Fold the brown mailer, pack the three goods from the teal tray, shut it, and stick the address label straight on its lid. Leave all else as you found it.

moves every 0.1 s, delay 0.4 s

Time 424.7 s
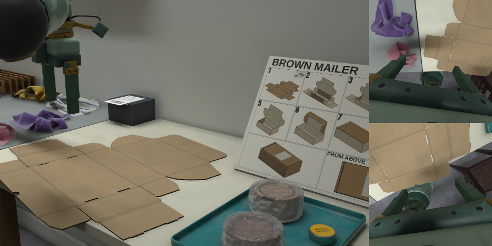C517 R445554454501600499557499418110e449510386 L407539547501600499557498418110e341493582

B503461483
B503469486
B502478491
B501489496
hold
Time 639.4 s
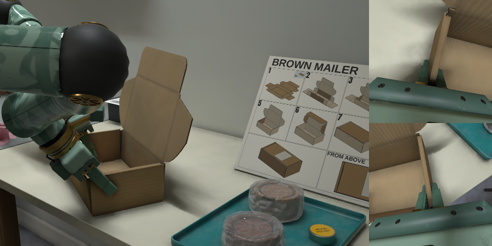C517 R466594448556578527544499410009e474522379 L445602513531594515545499411010e385514548

L500514502502498501504
hold
hold
hold
hold
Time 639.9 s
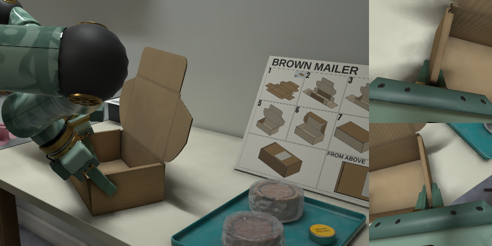C517 R466594448556578527544499410009e474522379 L445604513530594514546499411009e386515548

hold
L500513502501498501514
L500513502501498501511e506504496
L501512502
L502511502
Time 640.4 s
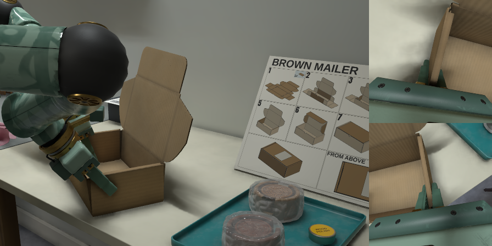C517 R466594448556578527544499410009e474522379 L444604513530594514546499411009e386515548

L502507501501499498500
L502502501501499497500
L502496501
L502492501501499498500
L502492500
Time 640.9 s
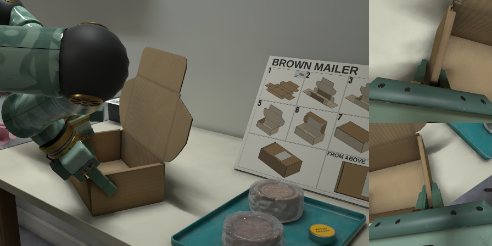C517 R466594448556578527544499410009e474522379 L444604512528595514546499411020e386514547

L501494500
L500497501
hold
L500500500
hold
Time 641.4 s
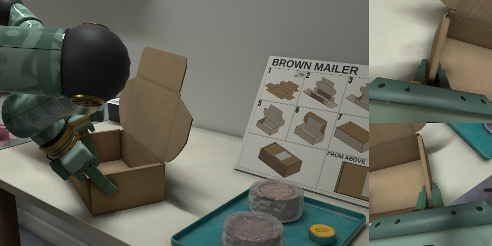C517 R466594448556578527545499410009e474522378 L445602512530594514547498412020e386513548

hold
hold
hold
L500501500
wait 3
R500500500500499500514
R499499500500499500513
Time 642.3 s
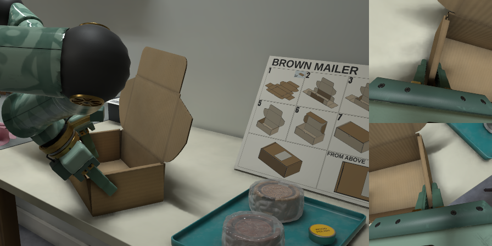C517 R466594448556578527545499411009e474522379 L445601513530594514547498412020e385513548

R499498500
R499497500 L500498500
R497492498 L500491500
R495486497 L500481500500500500504
R493478496e501483499 L500467499
R491472495500501500505 L499458499
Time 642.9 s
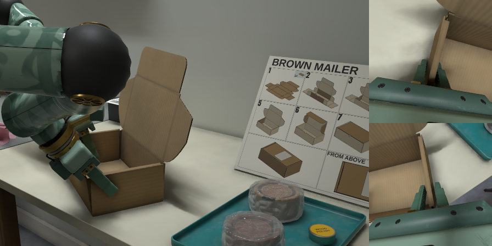C517 R466593448556578527545499411022e474522378 L445601513530594514547498412020e385512548

R495472494 L499459501500502501500
R502475493500501501507 L500464502500505502500
R513482493500502501500 L501473504501509503500
R523489493499503501504 L502480507501513504504
R529493492499504501500 L501484509501514505500
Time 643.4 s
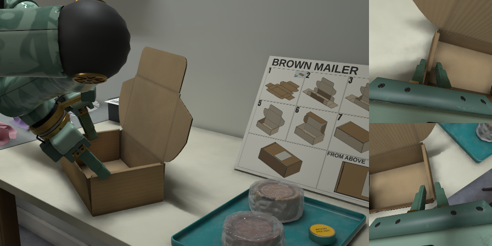C517 R463583446556578527545499411027e475515378 L445586513531594514547498412024e383504549

R532494493500504501504 L501484510501515505500
R531496494500504502500 L501483510502515505500
R531497494499504502504 L502483510502515505500
R532497494499504501500 L502484510501514505500
R533495494499504501504e497496490 L502484510501515505505
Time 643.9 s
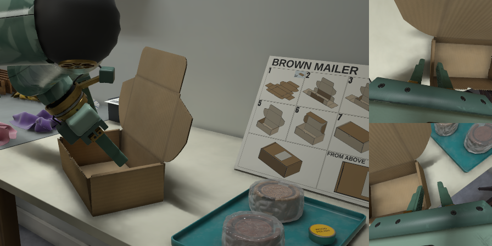C517 R474575442555580524540499409037e473509367 L446573516526596509527502404028e377497550

R532495493500504502500 L502484510501515505500
R531495493500504502504 L501484510501515505500
R530497492499504501500 L501485510501515504500
R530498493499504501500 L502484511502514504500
R531501492500504501500 L503483510502514505500
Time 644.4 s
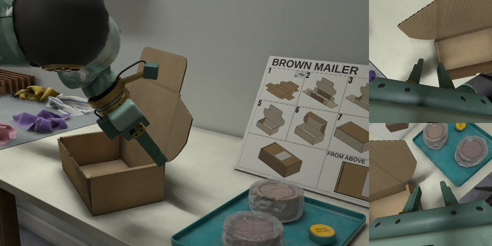C517 R494573439554582518533500405045e471509358 L448563522519598504495506400033e374495551

R532503491500504500503 L503483510501515505505
R533506489500504500500 L503485510501515504500
R531508490500504500500 L504488509500514504500
R531509489500504499500 L506491508499515504500
R531508490500503499500 L508493507497515504500
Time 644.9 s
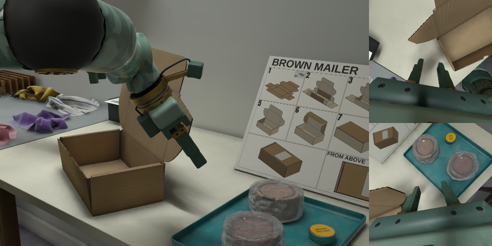C517 R511573434553584513525499403052e471510357 L449554528511599502466506406038e375494550

R532507491500503500500 L510495506496514504500
R532507492500503499503 L511495505497514504500
R531508492501504499500e503504510 L510495505497514504500
R531509492501504500504 L511495504496514504500
R530508492500503500500 L511496505496515503500
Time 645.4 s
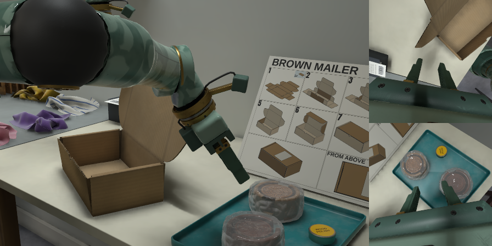C517 R529578429553584509518499402052e472514359 L454549532503600496440499420038e379495548

R529508491500503499500 L510496506497515503504
R526507492500503499500 L509495505497513503500
R524507493500503499500 L508496504497511503500
R519507494500503499500 L507497503498509503497
R513504496 L505497502499507502500
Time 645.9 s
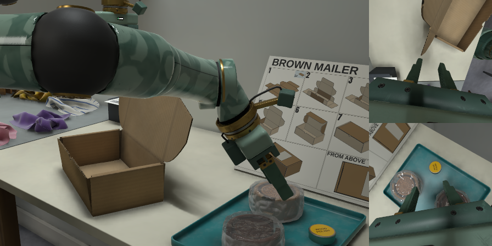C517 R545582424554584506513499401057e473517364 L459547534494599490422489438038e387498543

R506501498 L502498501
hold
hold
hold
hold
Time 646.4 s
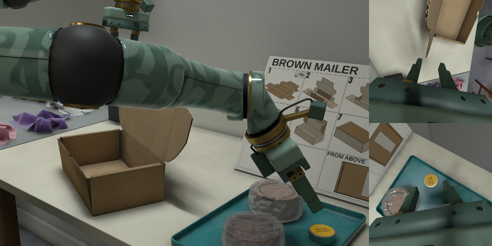C517 R556586421555584504508499400057e474522371 L463546535487598487413483453039e396500535

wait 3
R500499500 L499498500
R500499501
L499499499
hold
hold
R504510500500501500500
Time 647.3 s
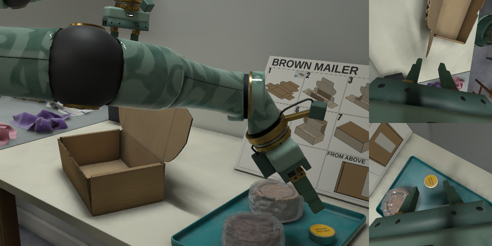C517 R556586421555583504508499400057e474522371 L463545536487598487413483453039e396499535

R508521500
R510525502
R510524502500501500500
R510523502 L499499500
R509521501
R505513500
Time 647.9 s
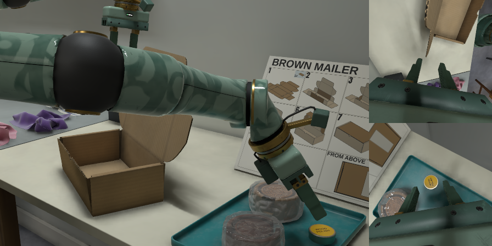C517 R558591422555584503507499400057e474525375 L463545535487598487413483453039e396499535

hold
R500499500
R500499500
hold
R500500500500500500496
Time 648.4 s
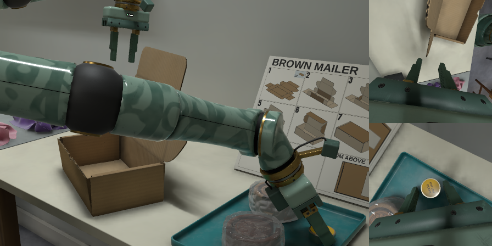C517 R563602422554584503506499400057e472534386 L463545536487598487413483453039e396499535

hold
R499501500500500500496
hold
R499500500500500500496
hold
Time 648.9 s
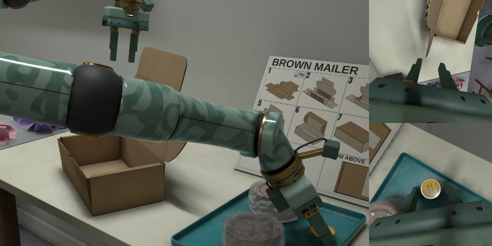C517 R563602422555584503506499400053e472535387 L463545536487598487413483453039e396499535

R500499499500500500496
hold
hold
R499499500
hold
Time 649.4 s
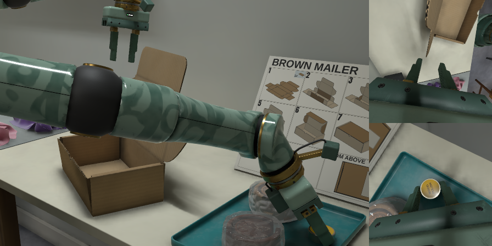C517 R563603422555584503506499400046e472535387 L463545536487598487413483453039e396499535

hold
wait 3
R497489500
R494477500
R489465499e506471471
R484458498
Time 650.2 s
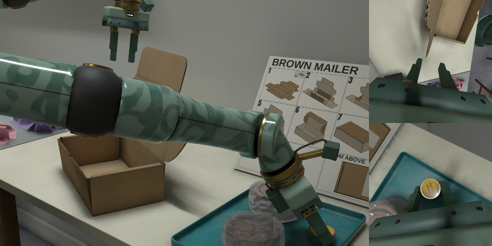C517 R563603422554584503506499400045e472535387 L463545536487598487413483453039e396499535

R477460499500499501500
R471467503501497502500
R462477506501495502500
R455486508501494503500e495484473
R450492511501493503500
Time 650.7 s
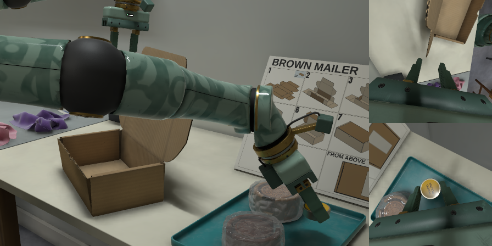C517 R557587422555583503507499400045e474521372 L463545536487598487413483453039e396499535

R447494513501492504500
R447495512501492504500
R449495511501493503500
R449496512501493503500
R450497515501492503500e498493497
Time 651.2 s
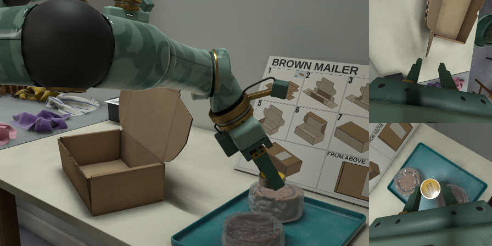C517 R534578426552585510517502402045e471514357 L463545536487598487413483453039e396500535

R452497519500493503500
R455497522500494503500
R461499527499494503500
R467501533498495502500
R469501539498496502500
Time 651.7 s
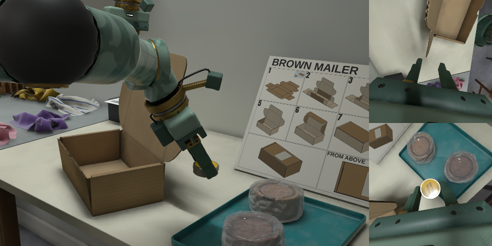C517 R507575434545587519531504405045e470510354 L463545536487598487413483453039e396499535

R470502543498497502500
R472503544498497501500e503494551
R474503543498496501500
R474503543498496501500
R473502543499497501500
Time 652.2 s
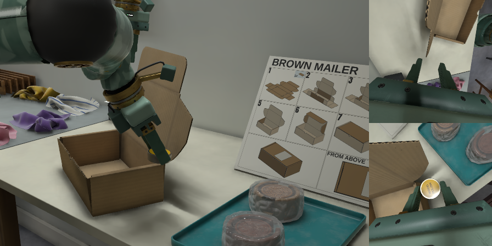C517 R489575449540589520538504408045e473509367 L463545536487598487413483453039e396499535

R474501538499497501500
R476500533499497501500
R483500526499498501500
R488500519
R493499510500499500500
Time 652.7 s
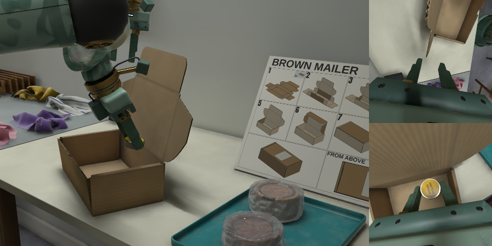C517 R474577473537591518544500410045e472507395 L463545536487598487413483453039e396500535

hold
hold
hold
hold
hold
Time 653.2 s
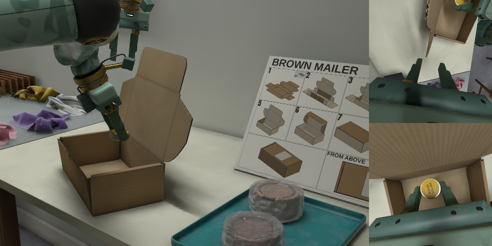C517 R466578486536592518547499412045e468508409 L463545536487598487413483453039e396500535

R501504500
R502509500500501500500
R503516501
R505520502500501500500
R505521502
R503522501
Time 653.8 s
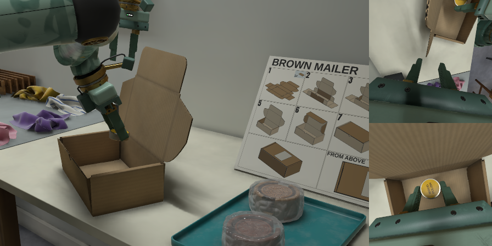C517 R466579486536592518547499412045e468508409 L463545536487598487413483453039e396500535

R501523500500501500500
R501523499
R501521500
R501519501
R500514501
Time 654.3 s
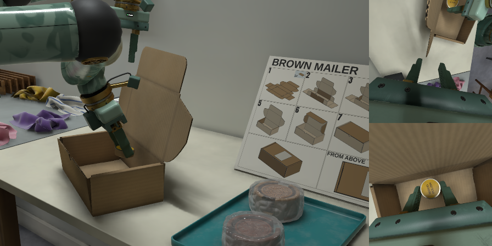C517 R469589487536592517545499411045e468516411 L463545536487598487413483453039e396500536

R500509500
R500505499
hold
hold
hold
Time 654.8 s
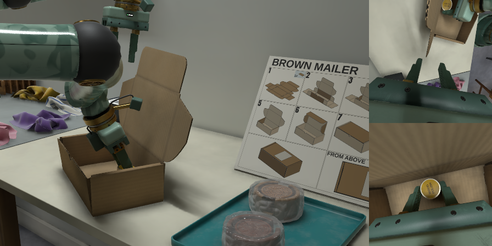C517 R469601488536592517545499411045e467524413 L463545536487598487413483453039e396500536

R499500500
R499501500500500500514
R499501500500500500513
hold
hold
R500499499
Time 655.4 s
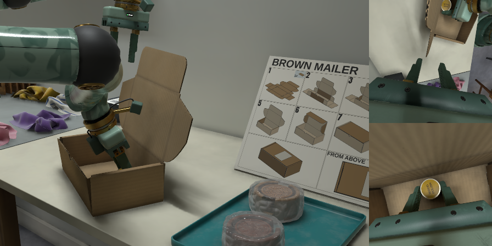C517 R469602487536592517545499411050e467525413 L463545536487598487413483453039e396500536

hold
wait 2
R498492498500501500500
R497482496501502501500
R495473494501503501500
R493468491500504502496e503474494
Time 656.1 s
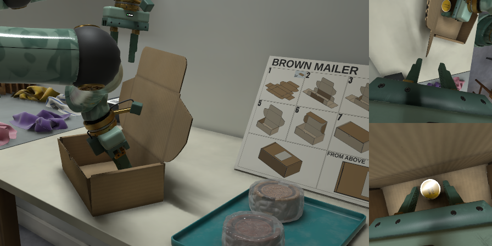C517 R469603487536592517545499411058e467525412 L463545536487598487413483453039e396500535

R494470486499507503500
R497475481499510503500
R500478477498512503496
R502479474498513503500
R503482473498514503496
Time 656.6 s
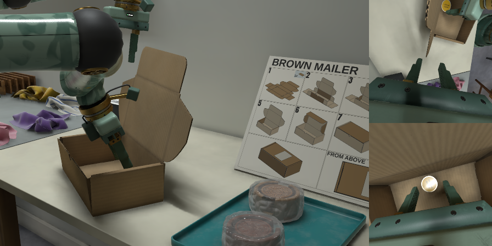C517 R467590484534593516540501408054e468514409 L463545536487598487413483453039e396500535

R504485472497514503500
R506491472497513502496
R509496472497513501500
R510499472498514501496
R509499473498514501500
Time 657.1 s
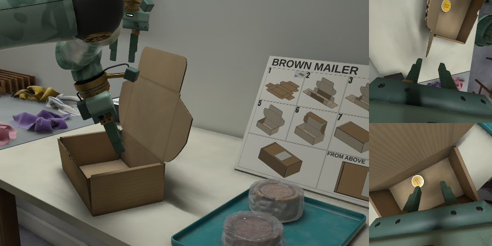C517 R468580472532594507519501402046e470505402 L463545536487598487413483453039e396500535

R507502477498512501496
R505505483498509501500
R503510490498505501496
R500512496
R499508499500500500496
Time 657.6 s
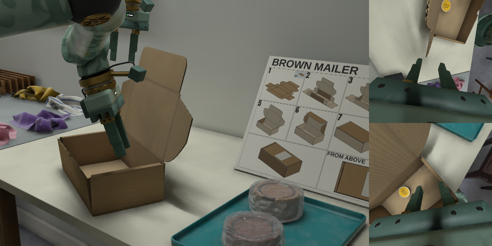C517 R473578456529595494492497400034e471499392 L463545536487598487413483453039e396500535

hold
R499499500500500500496
hold
R500499500500500500496
hold
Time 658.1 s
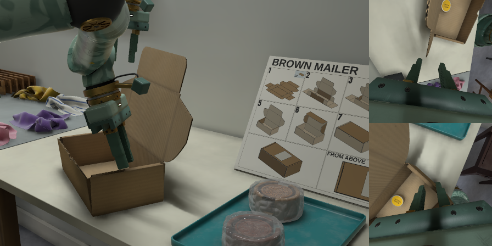C517 R474582452528596491485495401026e472502391 L463545536487598487413483453039e396500535

R500500499500500499496
hold
R499499500500500500496
hold
R499499500500500500497
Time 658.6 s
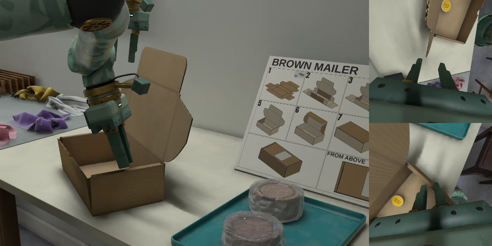C517 R474582452528596491485495401018e472502391 L463545536487598487413483453039e396500535

hold
R500500500500500500495
R500500499
R501499497
R501500497
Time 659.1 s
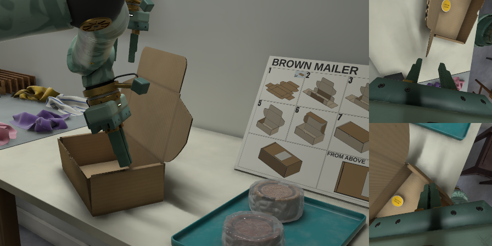C517 R474582452528595491485495401003e472501392 L463545536487598487413483453039e396500535

R501501499
R500502500
R500503500
R500503499
R500503499
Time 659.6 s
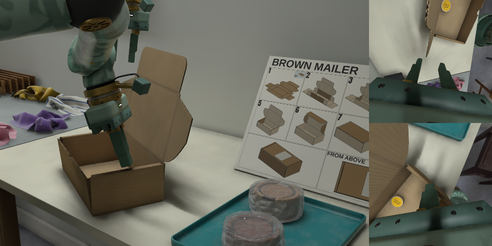C517 R474582452528595491485495401000e472502391 L463545536487598487413483453039e396500535

R500504500
R500505500
R500507500
R500508499
R500509499
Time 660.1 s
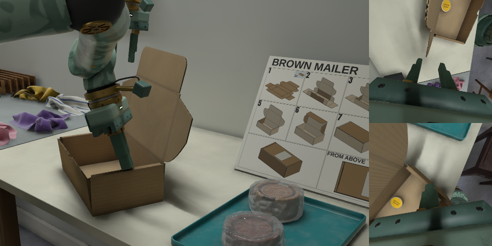C517 R474584452528595491485495401000e472502391 L463545536487598487413483453039e396500535

hold
hold
hold
hold
R501499497
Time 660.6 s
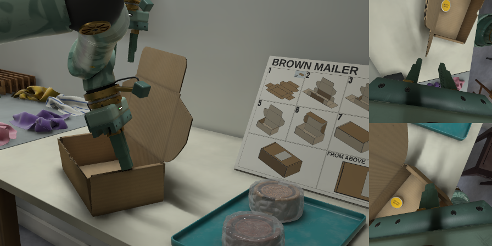C517 R474584452529595491485495401000e472503391 L463545535488598487413483453039e396500535

R503490494500499501514
R508483487501497500510
R511482478501495499528
R516490471501493499500
R521498468501491499530
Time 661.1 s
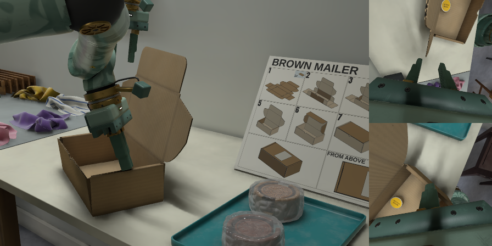C517 R474584452528595491485495401000e472502391 L463545536487598487413483453039e396500535

R523501468501490499500
R523500470502491499518
R525500473501491499500
R528501478501491498516
R534502486501491498500
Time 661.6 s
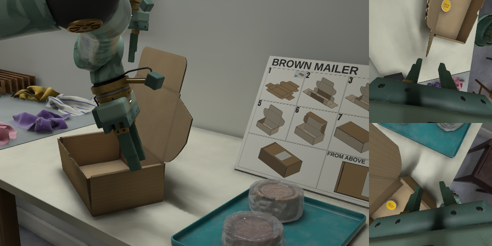C517 R482578439530595496497497400045e473501373 L463545536487598487413483453039e396500536

R539502495501491498516
R541502501501491497500
R541503504501492496515
R540505509501492496500
R538506513500493497500
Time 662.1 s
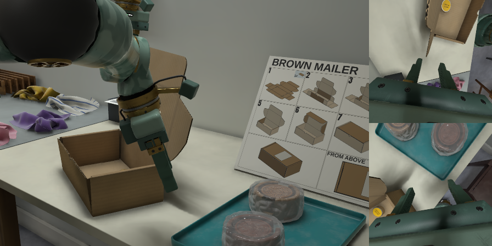C517 R500579426532595505517500401092e470509354 L463545535487598487413483453039e396500536

R536507518500495497500
R534508521501497497500
R534508524501498498500
R532508525501498498500
R529508524
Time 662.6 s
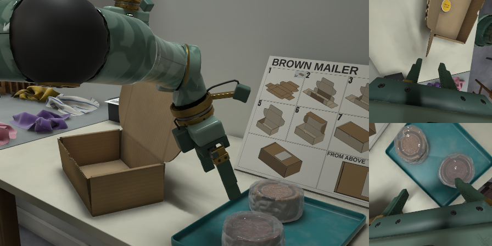C517 R520581429535593510530499405110e472513359 L463545535487598487413483453039e396500536

R525508521501499498500
R519506517
R513503514501500498500
R506501509
hold
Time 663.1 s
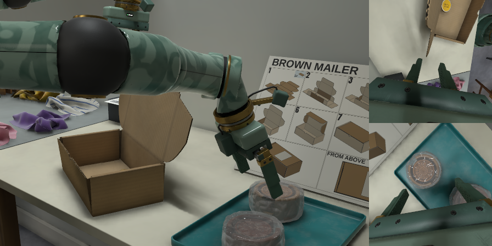C517 R539586441537592512534499406110e475520378 L463545536487598487413483453039e396500536

hold
hold
R500501501
R501504501
R501507501
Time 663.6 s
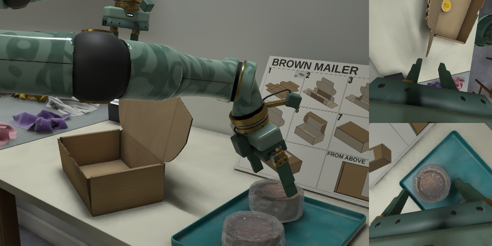C517 R545588447539591513535499406110e474524388 L463545536487598487413483453039e396500535

R502509501
R502511501
R501512501
R501511499
R502509499
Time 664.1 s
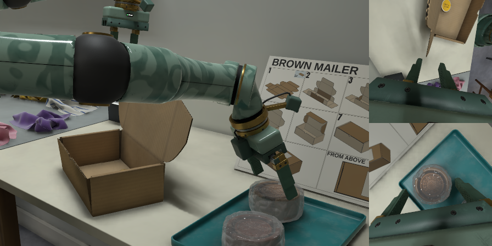C517 R546590447539591513535499406110e474526389 L463545536487598487413483453039e396500535

R502508499
R501506501
hold
hold
hold
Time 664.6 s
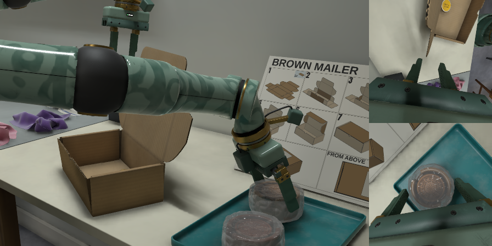C517 R547597447539591514535499406110e472531393 L463545536487598487413483453039e396500535

R499500499500500500494
hold
hold
R500499500500500500494
hold
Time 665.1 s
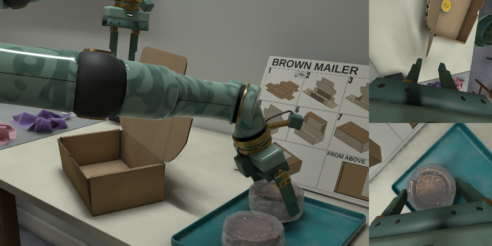C517 R547598447539591514535499406110e472531394 L463545536487598487413483453039e396500535

R499499500500500500494
hold
hold
hold
hold
